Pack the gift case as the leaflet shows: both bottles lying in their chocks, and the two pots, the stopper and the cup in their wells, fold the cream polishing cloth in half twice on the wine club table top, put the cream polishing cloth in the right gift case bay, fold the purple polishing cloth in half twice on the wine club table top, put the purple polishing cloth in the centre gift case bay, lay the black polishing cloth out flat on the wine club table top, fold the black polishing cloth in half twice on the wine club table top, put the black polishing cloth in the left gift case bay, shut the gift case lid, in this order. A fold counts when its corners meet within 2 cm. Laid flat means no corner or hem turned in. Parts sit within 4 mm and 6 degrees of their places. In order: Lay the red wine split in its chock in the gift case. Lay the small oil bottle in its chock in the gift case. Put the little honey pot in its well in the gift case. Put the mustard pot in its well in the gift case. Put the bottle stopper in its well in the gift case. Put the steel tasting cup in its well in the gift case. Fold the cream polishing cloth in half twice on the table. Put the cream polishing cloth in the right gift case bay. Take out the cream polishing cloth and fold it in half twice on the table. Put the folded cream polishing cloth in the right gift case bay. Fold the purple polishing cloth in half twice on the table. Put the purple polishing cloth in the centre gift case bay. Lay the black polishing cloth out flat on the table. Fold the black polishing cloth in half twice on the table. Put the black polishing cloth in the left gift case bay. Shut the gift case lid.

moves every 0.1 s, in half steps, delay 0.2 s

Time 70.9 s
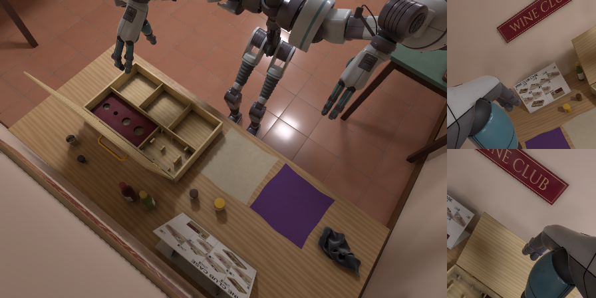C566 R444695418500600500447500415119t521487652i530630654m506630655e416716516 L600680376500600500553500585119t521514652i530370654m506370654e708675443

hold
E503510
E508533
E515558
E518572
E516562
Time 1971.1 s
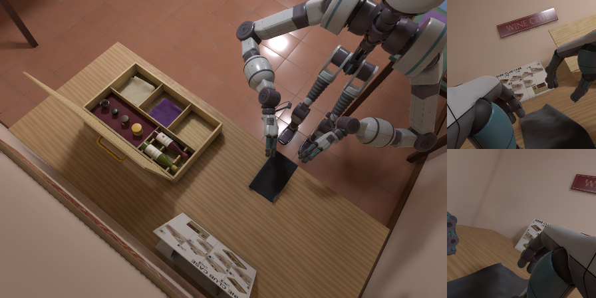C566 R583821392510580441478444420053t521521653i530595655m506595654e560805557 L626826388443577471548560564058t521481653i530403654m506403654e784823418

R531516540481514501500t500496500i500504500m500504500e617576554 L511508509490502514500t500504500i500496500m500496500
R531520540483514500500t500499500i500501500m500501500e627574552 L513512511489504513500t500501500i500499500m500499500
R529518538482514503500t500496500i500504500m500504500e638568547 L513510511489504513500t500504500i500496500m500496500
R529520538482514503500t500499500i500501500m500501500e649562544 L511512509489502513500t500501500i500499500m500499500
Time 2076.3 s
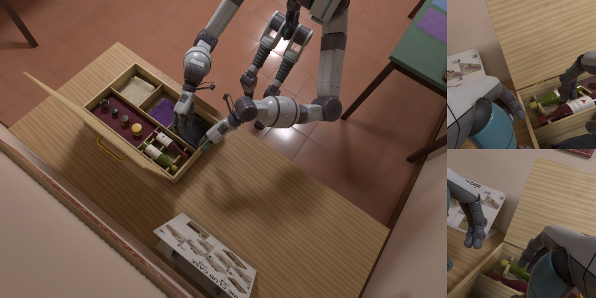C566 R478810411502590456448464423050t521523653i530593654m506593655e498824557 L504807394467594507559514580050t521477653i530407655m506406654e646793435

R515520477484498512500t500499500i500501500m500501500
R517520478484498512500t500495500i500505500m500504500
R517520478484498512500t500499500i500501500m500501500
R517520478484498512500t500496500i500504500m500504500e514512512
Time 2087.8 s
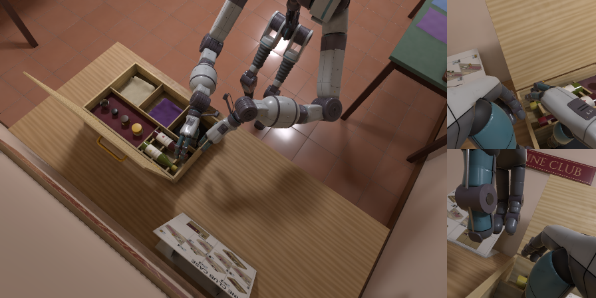C566 R480827387488574434460436435113t521492653i530625655m505626655e506827553 L504807394467594507559514580050t521477653i530407655m506406654e646793435

hold
R501494502
R502488503
R503480505
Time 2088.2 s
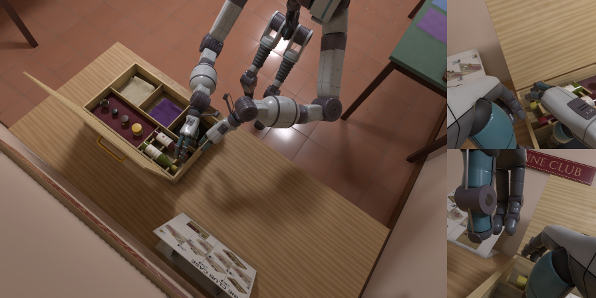C566 R480826387488574434460436435114t521491653i530625655m505626655e506827553 L504807394467594507559514580050t521477653i530407655m506406654e646793435

R503478508
R501478512
R498484514
R492490520
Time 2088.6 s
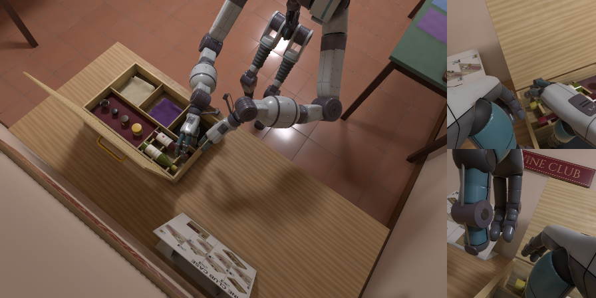C566 R481823388488574434460436435115t521491653i530625655m505626655e505827553 L504807394467594507559514580050t521477653i530407655m506406654e646793435

R489490522
R490490524
R492490523
R492490523
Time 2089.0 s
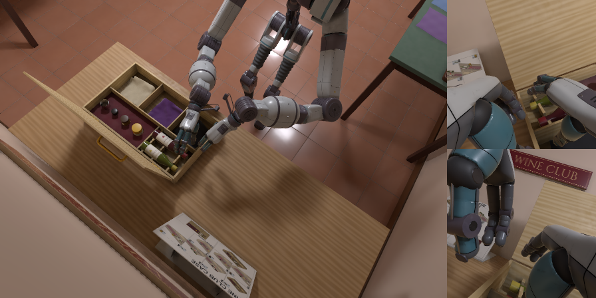C566 R480820392488574434460436435115t521491653i530625655m505626655e503827556 L504807394467594507559514580050t521477653i530407655m506406654e646793435

R491490521
R494490516
R496496512
hold
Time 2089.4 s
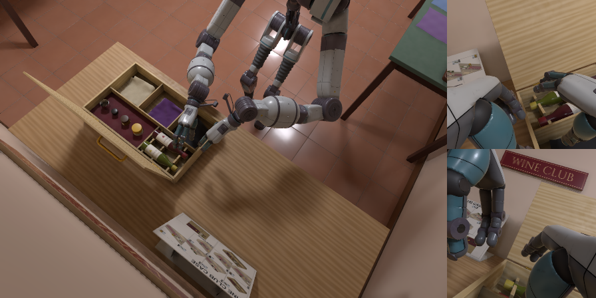C566 R478818397488574434460436435115t521491653i530625655m505626655e500827561 L504807394467594507559514580050t521477653i530407655m506406654e646793435

hold
hold
hold
hold
R497494502503502498500t500502501i500499500 L501498502
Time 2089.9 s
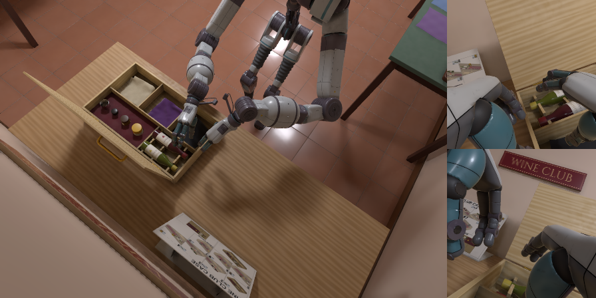C566 R478817399488574434460436435115t521491653i530625655m505626655e500827562 L504807394467594507559514580050t521477653i530407655m506406654e646793435

R493486507506502498500t500508502i500496501m500498500 L503498505
R491478511508502497500t500502500i500499500m500499500 L506496505
R489478515510502493500t500502500i500496500m500496500 L509498509
R492474516510502493500m500495500 L509494509
R492474516511502495500t500503500i500497500e469478498 L507494510
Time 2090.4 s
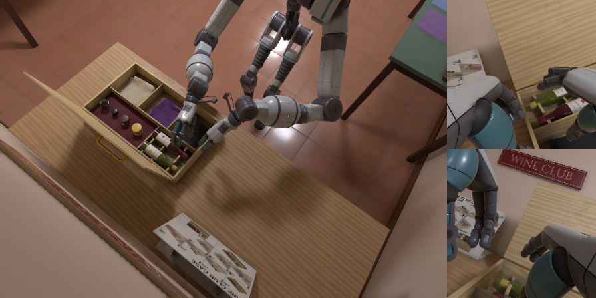C566 R476815400489577437458438433108t521495654i530623655m505625655e498826562 L504807395467594507559514580051t521477653i530407655m506406654e646793435

R492478516513502494500t501506500i500497500m500495500 L507494510
R487476516511502492500t500507499i500496500m500495500 L510496510502502499500
R482482520510502493500t500506499m500495500 L511496512
R476484525509502496500t500501499i500497500m500495500 L512492516
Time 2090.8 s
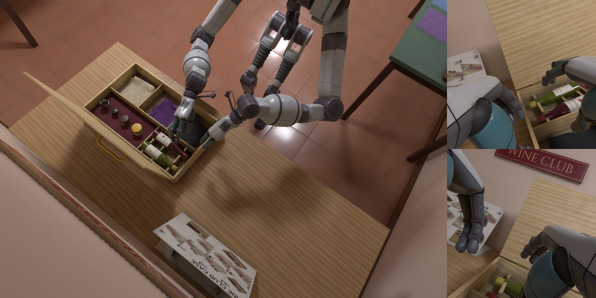C566 R475810403491581443454446430101t521498654i530619655m505619655e492822561 L506806397467594507559515580051t521477653i530407655m506406654e648794435

R470488531509502496500t500502500i500497500m500495500 L512490521
R465488534511502495500t500504500i500497500m500495500 L514490520
R462490537511504495500t500505500i500497500m500495500 L517490520
R461490535508504494500t500504500i500497500m500495500 L517490520
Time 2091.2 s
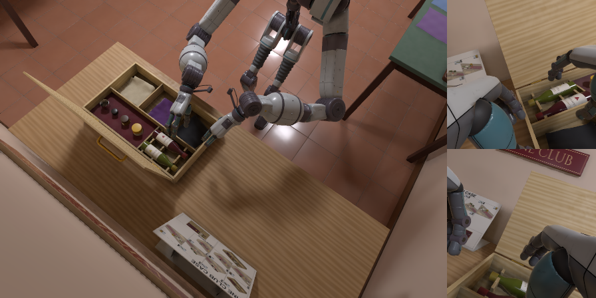C566 R470807409494585448451452427091t521502653i530615655m506613655e487819563 L508804400468594508559514579051t521477653i530407655m506406654e650794435

R462494537508502494500t500504500i500497500m500495500 L518490522
R462494537509502496500t500504500i500495500m500495500 L515490521
R462494537509502496500t500504500i500497500 L513488522
R462494537509502496500t500504500i500496500m500496500e469478522 L513488522
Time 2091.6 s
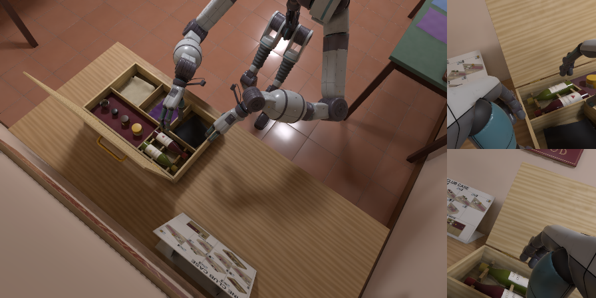C566 R463806416496589454448459425081t521507653i530611655m506607655e482816567 L512802404467594508559514579051t521477653i530407655m506406654e654794435

R461494535509502496500t500504500i500496500m500497500 L516490523
R461492535509502496500t500504500i500495500m500496500 L516492523
R462492537508502494500t500504500m500497500 L516490523e516496498
R463490538508502494500t500504500i500496500m500496500 L516490523e516494498
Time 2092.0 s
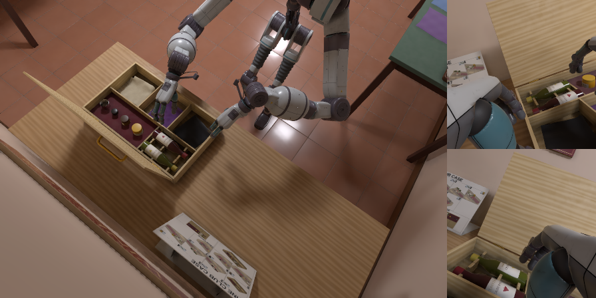C566 R455804424498591460446465424072t521512653i530606655m506602655e476812571 L515800409467594508559514579051t521477653i530407655m506406654e656794436

R463490538509502496500t500504500i500496500m500496500 L515490521e514496500
R467492536509502496500t500504500i500496500 L512492521e511498502
R475496527509502496500t500504500i500495500m500498500 L509494516e508500501
R481496518t500504500m500498500 L507494510e504500499
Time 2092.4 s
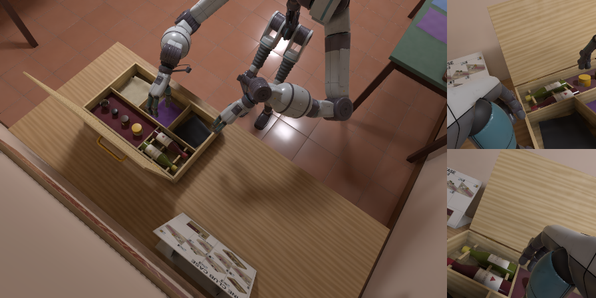C566 R447803432501594465444471423063t521517653i530601655m506598655e471808576 L518798414467594508559514579051t521477653i530407655m506406654e660793436

Rt501513499i500491499m500495499 L503498505e503500498
R497500502t500499500i500499500m500499500
Rt500498500m500501500
L500500500
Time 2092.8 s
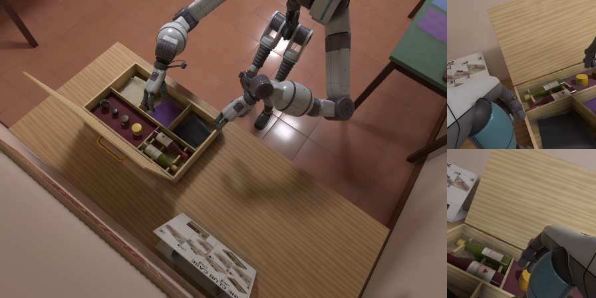C566 R443802437502595469442476422052t522522653i530595655m506595654e469806578 L520797416467594508559514579051t521477653i530407655m506406654e661793436

Ri500501500
Rt500499500
L494504499t500499500i500502500
L484510494498500501500t500495500i500504499m500501500
L473518492495500503500t500499500i500503500
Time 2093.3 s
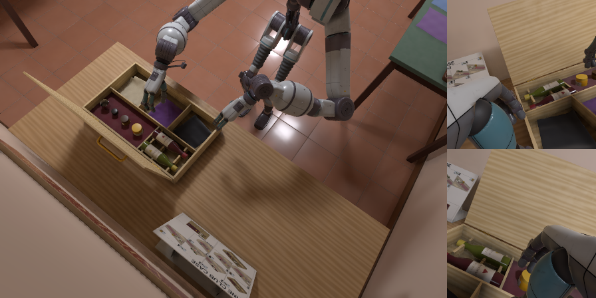C566 R444802437502595469442476422055t521521653i530596655m506596654e469806578 L520797416468594508559514579051t521477653i530407655m506406654e661793436

L463524489495502503500
L458530488492502503500t500491498i500507499m500503499
L456530487492502503500t500499500i500502500m500501500
L456532487492502503500t500497500i500504500m500504500
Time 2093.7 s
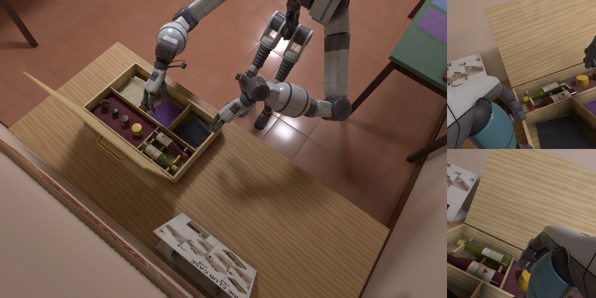C566 R444802437502595469442476422055t521520653i530595655m506596654e469806578 L515800415466594506560516579046t521475653i530410655m506407654e657795437

L458530486493502505500t500499501m500504501
L461530486493502505500i500504500m500504500
L460530489493502505500t500497500m500505500
L461532491492502503500t500496500i500504500m500505500
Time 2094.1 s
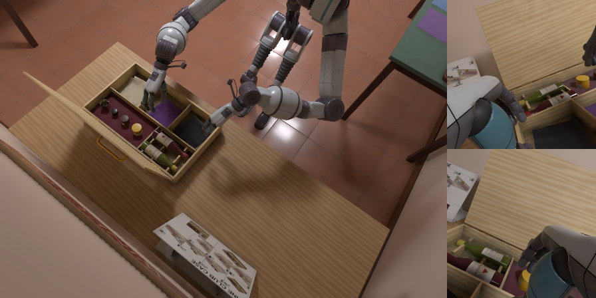C566 R443802437502595469442476422055t521520653i530595655m506596654e469806578 L506806411465594502561521577039t521471653i530414655m506411654e651798438

L463536492492502503500m500505500e477512509
L468542496491502504500t500497500i500504500m500505500e484514512
L471544501491502504500t500497500m500504500
R500500500 L476550505491502504500t500496500i500503500m500505500
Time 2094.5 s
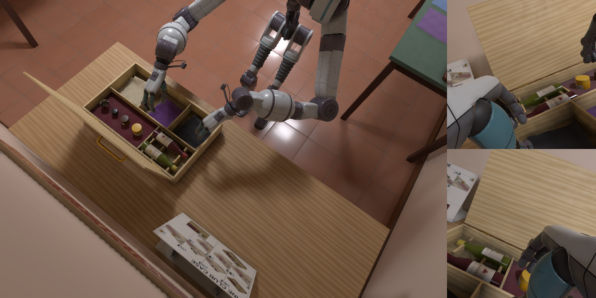C566 R443802437502595469442476422055t521520653i530595655m506596654e469806578 L498813409463593499562525575029t522467653i530418655m506416655e645801440

L481550501491502504500
L486552500492502503500t500496500i500502500m500503500
L490552500t500494499i500505499m500502499
L494548499497500502500t499500500i500502500m500501500
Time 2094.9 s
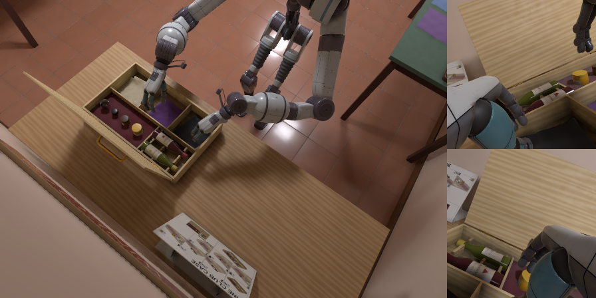C566 R443802437502595469442476422055t521520653i530595655m506596654e469806578 L492823409461592494562532572021t522463653i530422655m506422654e643806444

L497536500t499500500
L500520500t500494499i500504499m500502500e503504505
L500508500t500500501i500499500m499500500
hold
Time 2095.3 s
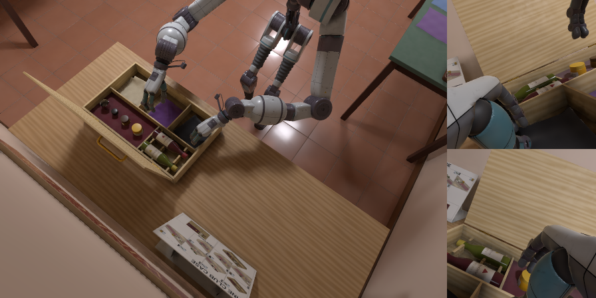C566 R443802436502595469442476422055t521520653i530595655m506596654e469806578 L491832409460591491562534571017t521461653i530424655m506423654e643810447

Lt500503501
hold
L500502500
L500508500
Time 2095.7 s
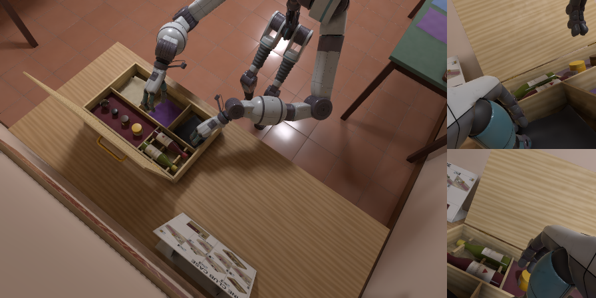C566 R443802437502595469442476422055t521520653i530595655m506596654e469806578 L491833409459591491562534571016t521460654i530424654m505424654e643809447

L501512502
L500514500
L500510500
L500506500
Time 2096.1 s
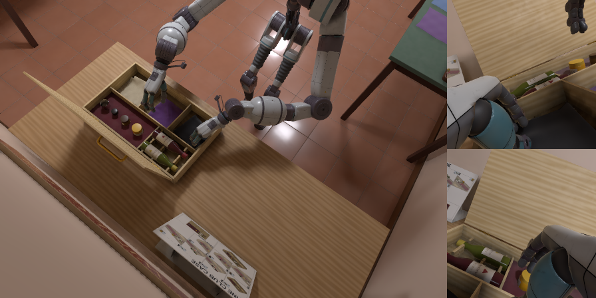C566 R443802436502595469442476422055t521520653i530595655m506596654e469806578 L491835409460591491562534571016t521460653i530424654m505424654e643810448

L500504500
hold
L500504500
hold
Lt499502500
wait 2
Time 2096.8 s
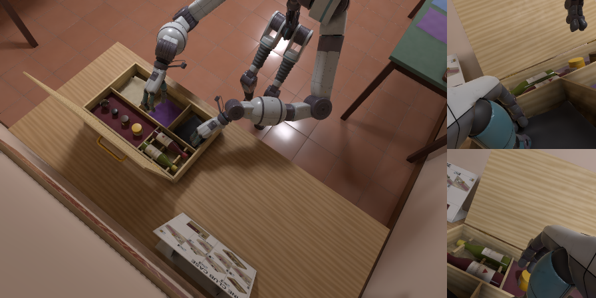C566 R443802437502595469442476422055t521520653i530595655m506596654e469806578 L491836409460591491562534571016t522459653i530424654m505424654e643811448

L499504498
hold
Lt499503500
hold
L500504500
L501504502
L502504503t499502501
L505504504
L506504505
L506504505t499504501
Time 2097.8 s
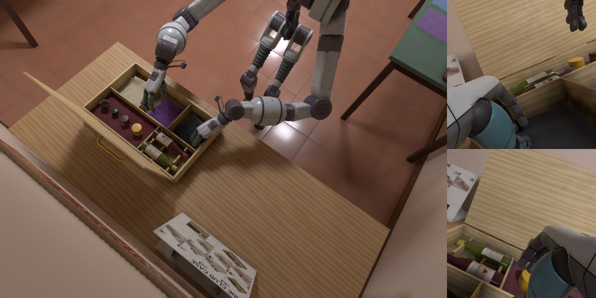C566 R443802437502595469442476422055t521520653i530595655m506596654e469806578 L491836409459591491562534571016t522459652i530424654m505424654e643811449

hold
Lt499505502
hold
hold
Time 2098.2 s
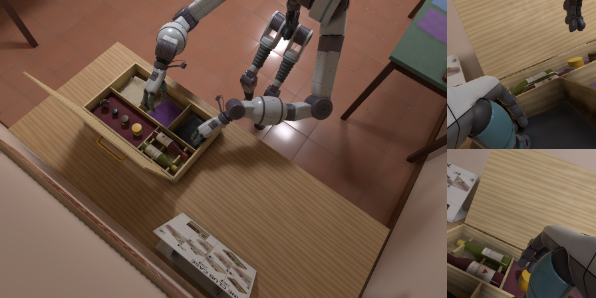C566 R443802437502595469442476422055t521520653i530595655m506596654e469806578 L492836410459591491562535571015t521459653i530424654m505424654e644811449

L501506502t499506501
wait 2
L500502500
L501502502t499507501
L501502502
L501500502
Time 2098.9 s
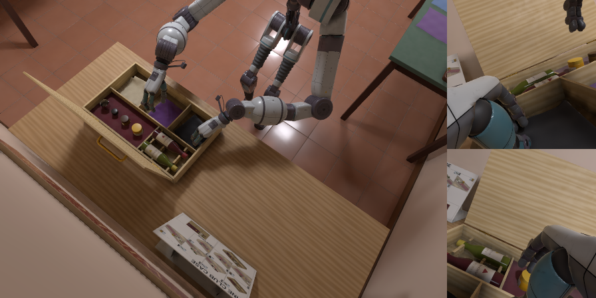C566 R443802437502595469442476422055t521520653i530595655m506596654e469806578 L492836410459591491562534571016t521460653i530424654m505424654e644811449

hold
Lt500503500
Lt500502500
Lt500501500
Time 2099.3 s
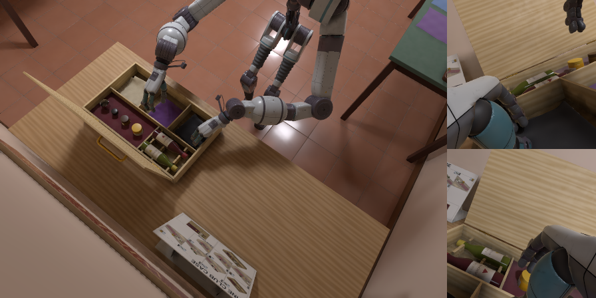C566 R443802437502595469442476422055t521520653i530595655m506596654e469806578 L492835410459591491562534571019t521463654i530424654m505424654e644811449

L500500500
L500488503t500500501
L500474503t500501500i500499500m501499500
L504460502t501499500
L508452501502500499500i500498500m500498500
L512448499505498497500t500500499i500498500m500498500
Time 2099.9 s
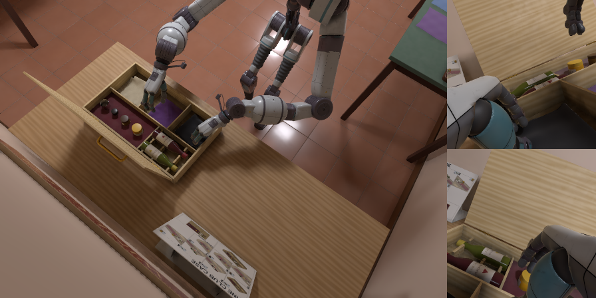C566 R443802436502595469442476422055t521520653i530595655m506596654e469806578 L492833410459591491562534571020t521464654i530423654m505423654e644810448

L513448498508498497500e503472476
L515450497508498497500t500503500i500497500m500497500
L515448497508498497500t500502500i500498500m500498500
L517450496509498496500t500504500i500496500m500496500
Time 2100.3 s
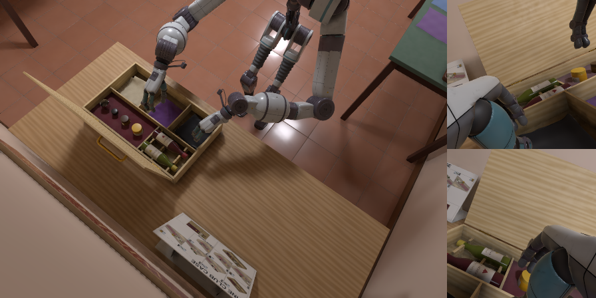C566 R443802437502595469442476422055t521520653i530595655m506596654e469806578 L494823411461592493562532572021t521463653i530421654m506421654e645807445

L521452495509498496500t500501500i500498500m500498500
L530456494509498496500t500504500i500496500m500496500
L537462496509498496500t500502500i500499500m500499500
L544468496509498496500t500505500i500496500m500496500
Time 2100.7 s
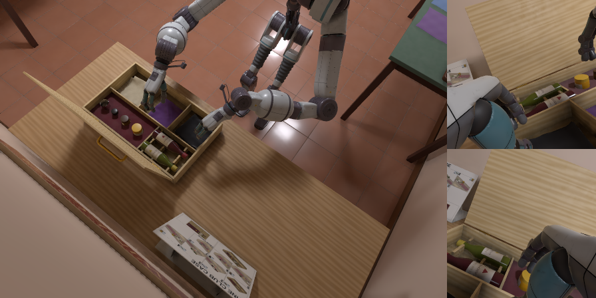C566 R443802437502595469442476422055t521520653i530595655m506596654e469806578 L498813410463593498561526575028t521466653i530418654m506418654e645802441

L545470495509496496500t500501500i500499500m500499500e531476485
L544468493509496496500t500504500i500496500m500496500e530476484
L543470494509496496500t500501500i500499500m500499500e527478486
L532478497508498497500t501505500i500495500m500495500
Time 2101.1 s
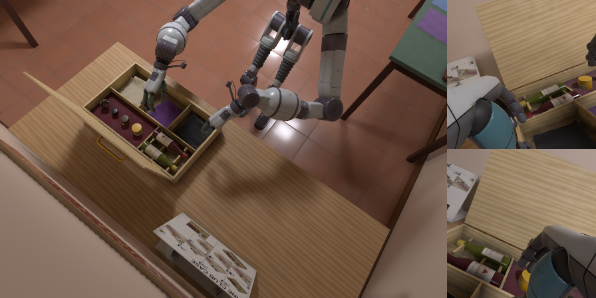C566 R443802436502595469442476422055t521520653i530595655m506596654e469806578 L506806409465594503560520577035t521470653i530415654m506414654e651798438

L520484498
L509492499503500498500
hold
hold
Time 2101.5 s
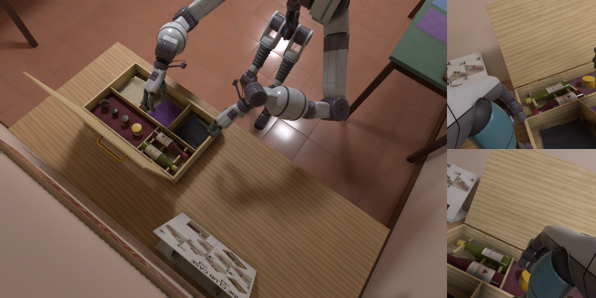C566 R443802436502595469442476422055t521520653i530595655m506596654e469806578 L513800409466594507559515579043t521473653i530411655m506410654e656794436

hold
hold
R493484497 L502496506498500501500
R488466494500502503500 L504490512497500500500
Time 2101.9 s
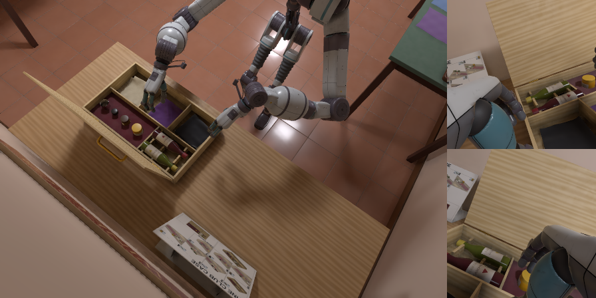C566 R443802436502595469442476422055t521520653i530595655m506596654e469806578 L514800408467594508559514580045t522475653i530409655m506409654e655794436

R482446488497502507500 L507484517496500501500
R482438485497502510500 L507480520496498501500
R479430481497502510500 L508480521496498501500
R479430481497502510500 L506478523494500499500
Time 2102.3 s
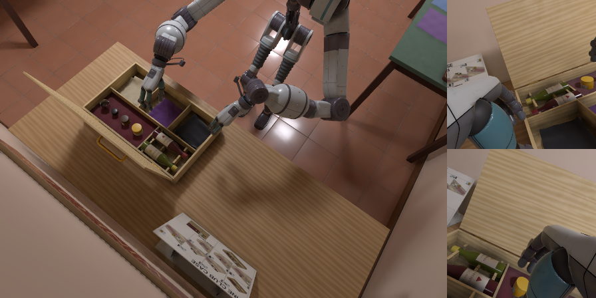C566 R441795435499595468442473423055t521520653i530595655m506596654e467803576 L515798411467594506559516579045t522475653i530409655m506409654e656794436

R476432480497502510500 L506478523
R476432480497502510500 L506478523496500498500
R475432478496502508500 L506478523496500501500
R473432480496502508500 L508480521496498501500
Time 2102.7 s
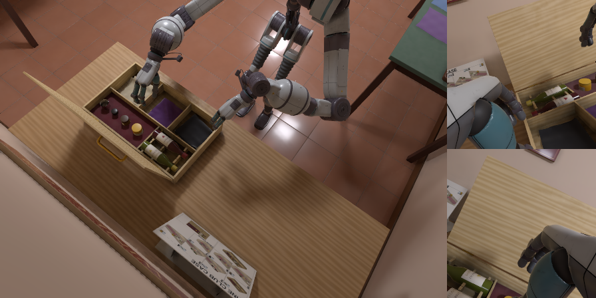C566 R436780431492594466443468424055t521520653i530595655m506596654e464797569 L516793415467594502558518579045t522475653i530409655m506409654e656794436

R475434478499502508500 L505480521494498499500
R473436475499502508500 L503480522494500499500
R471438469497502507500e487456465 L502480523494500499500
R469440466497502507500 L502480520
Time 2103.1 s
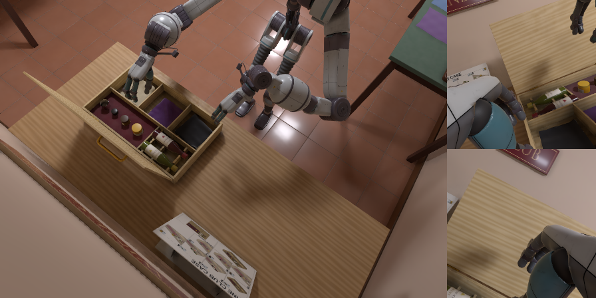C566 R430766426487593465444464425055t521520653i530595655m506596654e462790562 L517789420467594498557522579045t522475653i530409655m506409654e656793435

R466438463497502507500 L502478523496500501500
R466442463497502507500 L502480523494500499500e493490493
R465442464497502507500 L502480523494500499500
R466440463497502507500 L502478523494498499500
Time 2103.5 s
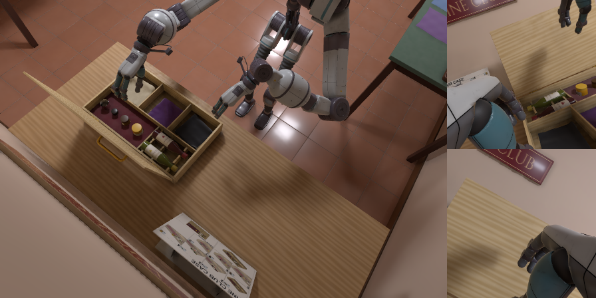C566 R423754419483591464445460427055t521520653i530596655m506596654e459781553 L518785424467594495557524578045t522475653i530409655m506409654e654792435

R463440462497502507500 L500480524
R463438462497502507500 L500478524494500499500
R463440462497502507500 L500478524494500499500
R464440459497502507500 L500480524494500499500
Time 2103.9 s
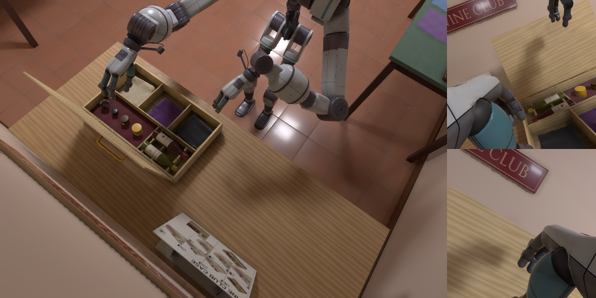C566 R416741411478590463446457428055t521520653i530596655m506596654e459771544 L518780429467594491557527578045t522475653i530409655m506409654e652791434

R463442462496502508500 L501480522496500501500
R466444463496502508500 L502482520496498501500
R467454464497502507500 L502482520497498500500
R469460463 L499482520497500500500
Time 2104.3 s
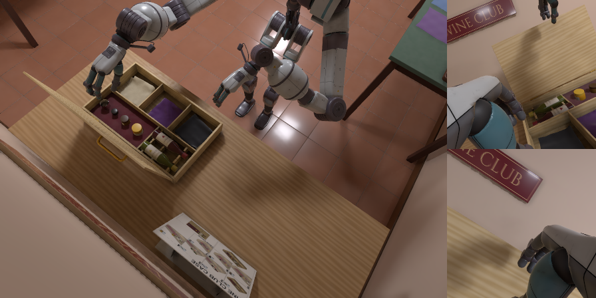C566 R408729403474589462447454429055t521520653i530596655m506596654e460759535 L518776433467594487556530577045t522475653i530409655m506409654e649790433

R467470464 L499486516
R472476464 L499488513
R473480465 L498488511
R476484466 L498488511
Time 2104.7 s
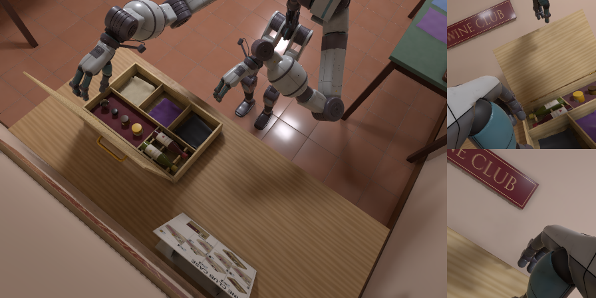C566 R401721396473588462447453429055t521520653i530596655m506596654e462748527 L518773437467593486556531577045t522475653i530409655m506409654e646789432

R482488474 L499492508
R487494482 L499494506
R493498490
hold
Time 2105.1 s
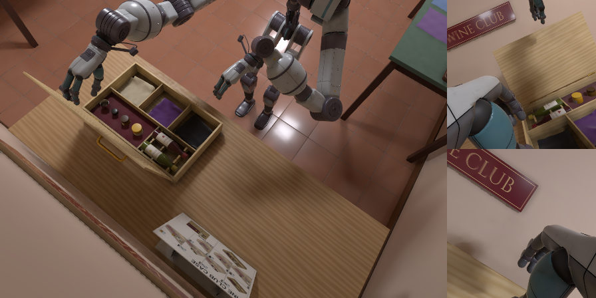C566 R397718390473588462447453429055t521520653i530596655m506596654e466739521 L518771439467593486556531577045t522475653i530409655m506409654e644789432

hold
hold
R495506493
R490512485i500499500
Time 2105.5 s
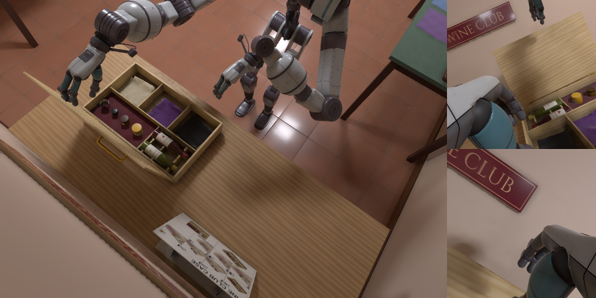C566 R396718389472588461447452430055t521520653i530596655m506596654e467737520 L518771439467593486556531577045t522475653i530409655m506409654e643789432

R483516476t500501500m500499500
R479518471t500502500i500498500m500498500
R478520469t500504500i500497500m500499500
R479520471t500501500i500498500m500499500
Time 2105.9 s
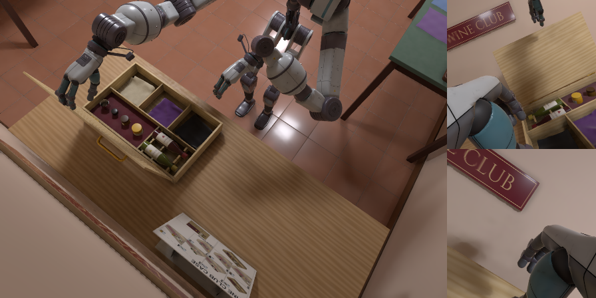C566 R394720385472588462447453429054t521521653i530595655m506595654e468735518 L518771439467593486556531577045t522475653i530409655m506409654e643789432

R483522473501500502500t500502500i500498500m500499500
R485522479t500507499i500495499m500497499
R492530489t500502500i500498500m500497500
R496536498t500505500i500496500m500498500
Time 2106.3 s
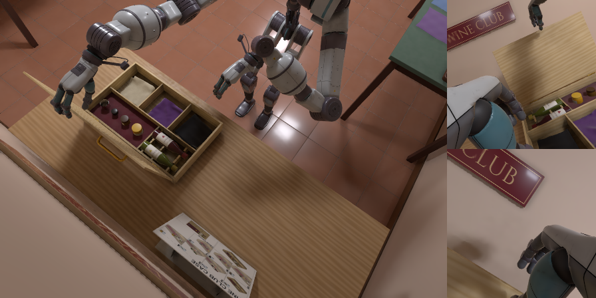C566 R390725380472588462448453429050t521523653i530592655m506594654e473727512 L518771439467593486556531577045t522475653i530409655m506409654e643789432

R498536501t500499500i500501500
R498520501t500501500i500499500
R501508502t500498500i500501500m500499500
R503502500i500501500
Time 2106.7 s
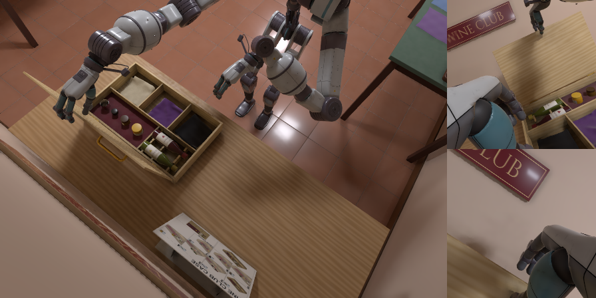C566 R389731379472588462448453429043t522527653i530589654m506591654e474729511 L518771439467593486556531577045t522475653i530409655m506409654e643789432

hold
hold
Rt500501500i500499500m500499500
R498504501t500502500i500498500
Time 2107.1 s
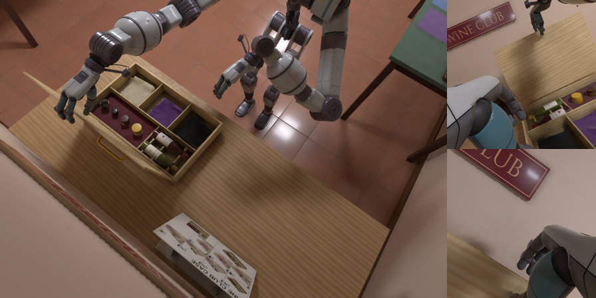C566 R389732379472588462448453429044t521526653i530590654m506590654e473731512 L518771439467593486556531577045t522475653i530409655m506409654e643789432

R498506501t500505500i500497500m500499500
R498508501t500502500m500498500
R500510500m500499500
R501512502t500504500i500497500m500498500
R501512502t500502500m500498500
